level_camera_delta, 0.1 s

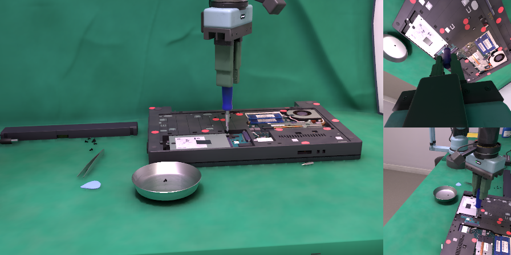R 61 199 800, 0 100 0, 48 0 88, 19. Camera 337, -1 34 94, 100 2 0

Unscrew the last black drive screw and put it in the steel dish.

R500499500500560500491
